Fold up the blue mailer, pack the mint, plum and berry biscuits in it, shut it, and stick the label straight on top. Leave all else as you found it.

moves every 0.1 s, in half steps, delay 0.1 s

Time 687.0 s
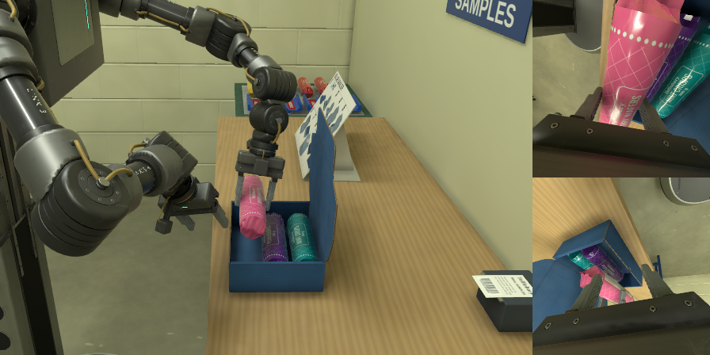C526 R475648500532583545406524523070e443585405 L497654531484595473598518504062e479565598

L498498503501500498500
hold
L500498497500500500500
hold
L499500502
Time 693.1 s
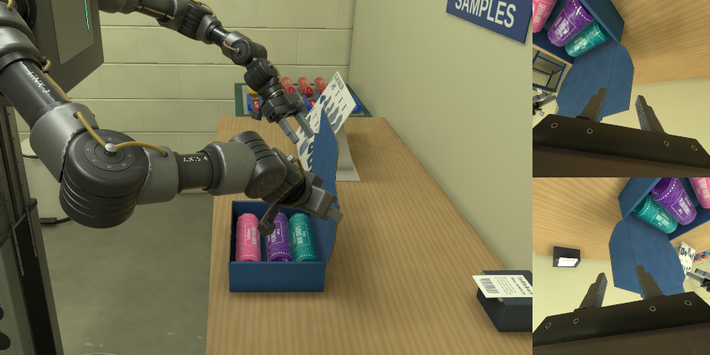C526 R536629483551563558425500566053e452575405 L531629583556564448568500573053e448565660

R523528523502502501500 L530524478497498500500e524516470
R521526522 L526526477
R517520521502502501476 L520522480498500499476
R505512509 L507514491
R492504501500500500465 L493504499500500500465
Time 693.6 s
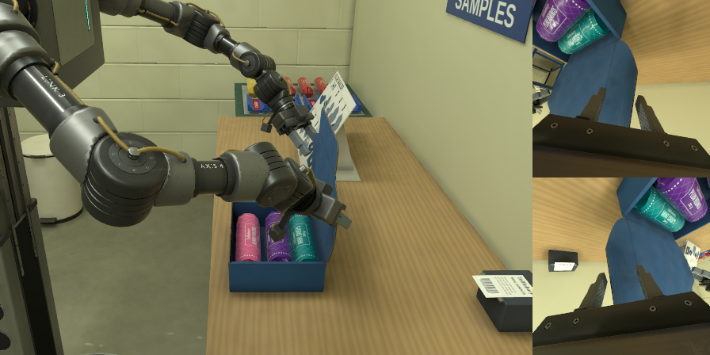C526 R542636489552563558426498568053e456579413 L538636577556563446568502573053e454569652

R480498497 L480498502
R471498498500500500472 L473496499500500500472
R469498506500500500500 L471496492
R474500507500500500493 L475498490500498500486
R477500510500500500494 L477498487
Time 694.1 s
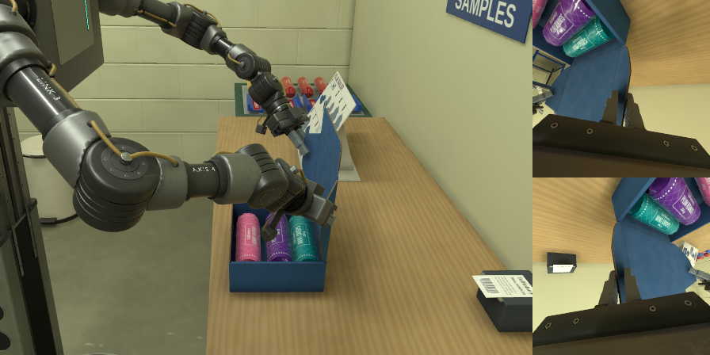C526 R537636490551563558426498568012e454580411 L534636577556563446568502573012e451570654

R481500508498504499500 L485500493501494498500
R481502508498518496500 L482500491502484497500
R480502510499532494500 L479500488501470496500
R480502512499538494500 L478500485501464496500
R484502513499538494500e482534516 L482500484501464496500e496528482
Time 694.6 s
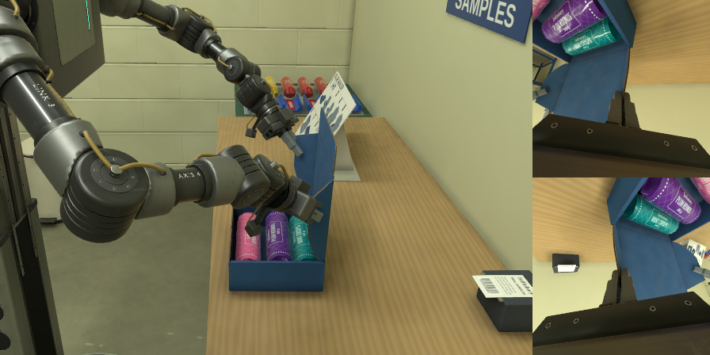C526 R532636492559562552434499575004e449584409 L529636574564561453559500581002e447574655

R486502514501538493500e483536522 L486502482499464494500
R486504514502538491500e478544528 L486502482499464492500
R484504513504538488500e476550534 L484504482499466489500
R480506512504536485500e478548541 L482504481498470486500
R479508511504534485500 L479506481497470485500
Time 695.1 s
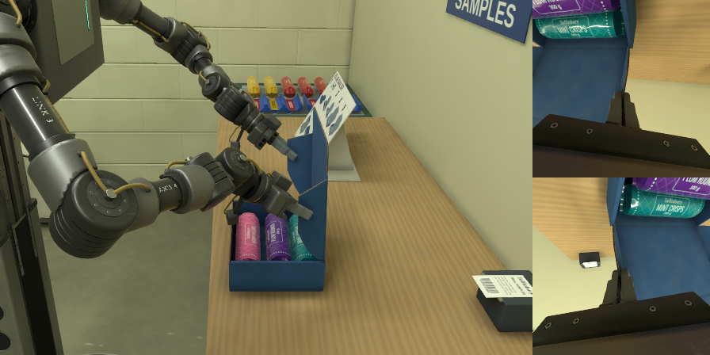C526 R528637496577556530463502593004e443595415 L525637571580556479528497596002e445584648

R479510511505534484500 L479510481495470483500e487574426
R476514511506532479500 L476512481495472481500e482580412
R473516509506530477500 L472516483495474478500e473578405
R472520506507526472500 L471520485494478475500e454578410
R469524506506522469500e454556581 L468524485494482472500e432576421
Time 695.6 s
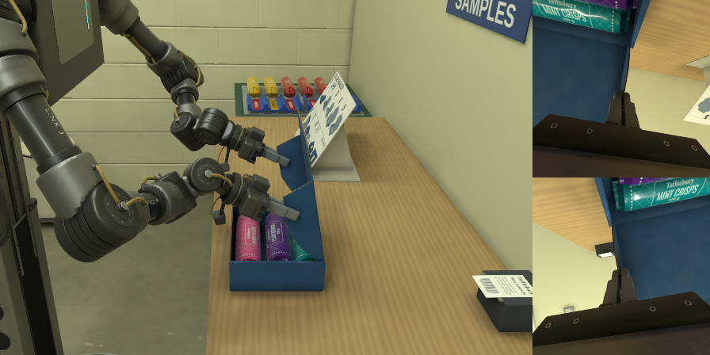C526 R522639498591541509490500600004e439606430 L519639568592540500500499600002e441603628

R468528502504516465495e433558572 L466530488496488469500e423566437
R467532500504512462500e422554563 L466534491499494466500e421554448
R470534496503506461500e424544555 L468536495502500466500e425544456
R472534493500500464500e430534550 L470536496502502468500e432534457
R481524495499500479500e455520531 L480526497502502481500e455520470
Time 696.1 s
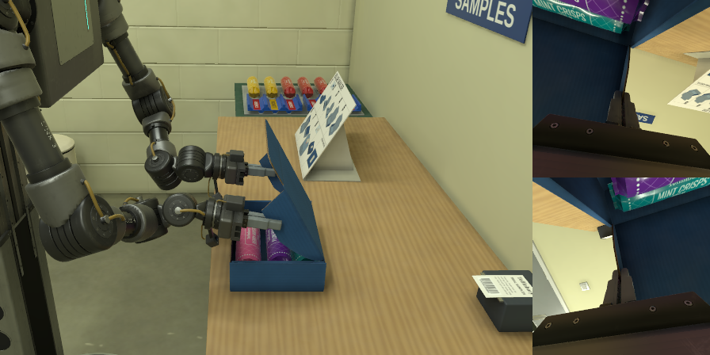C526 R513646499600510500501496600003e423620447 L511646566599509509490503599002e422619612

L490514497
R498504499500502503500
hold
R498504499500502503522
hold
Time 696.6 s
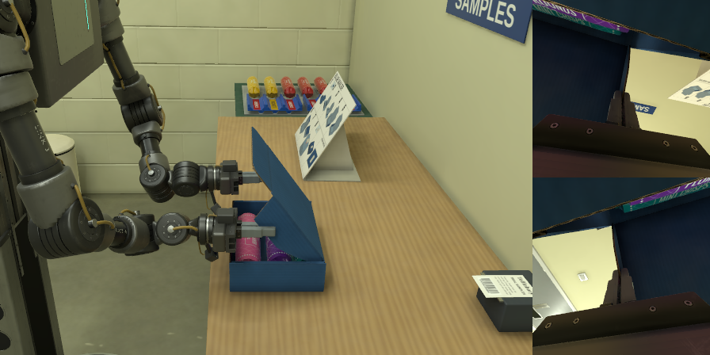C526 R511649499600499501499497600002e418622451 L508649566600498508492503600002e417622608

hold
R500502500
hold
hold
R497500500
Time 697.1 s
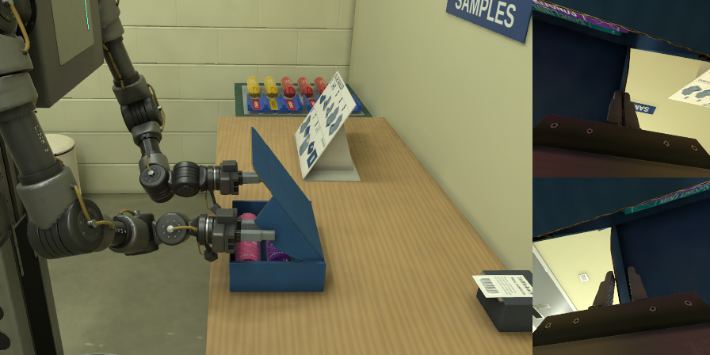C526 R511650499600500500500497600024e418622451 L508649566600499508492503600002e417622607

R471496498497496500500e472506483
R440492496492494501500e442510467
R427480493482490501500e437506448
R431468494473484499500
R445462492470480496500
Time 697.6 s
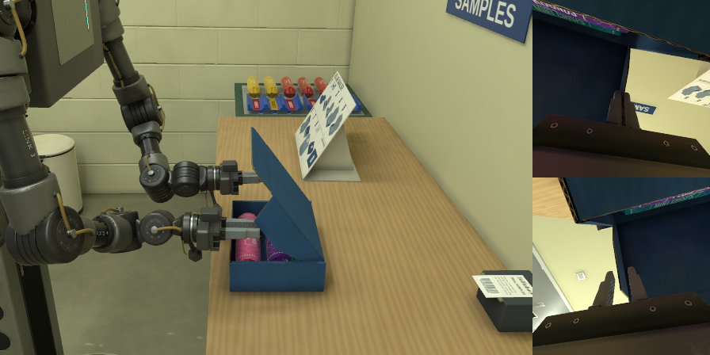C526 R501648498600501504496504600024e409624445 L508649566600499508492503600002e417622607

R459462493468480495540
R471460498467480494540
R478458503467480494540
R480456510467480494537
R483452515468480492500
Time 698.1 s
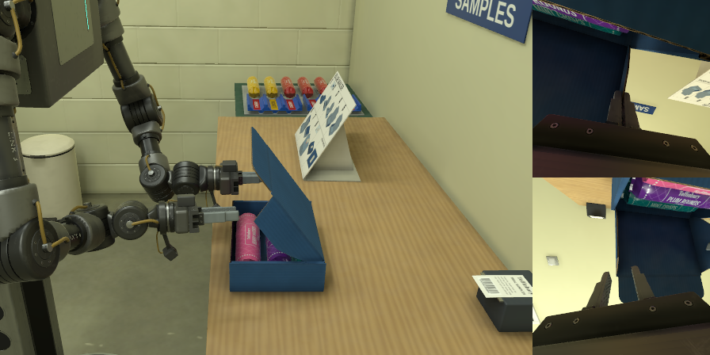C526 R490637497598502521479533592044e407619427 L508649566600499508492503600002e417622607

R487448523469480494500
R489446527468482495500
R492444532467482494500e533480478
R496442535467480494500
R497440539468480495500
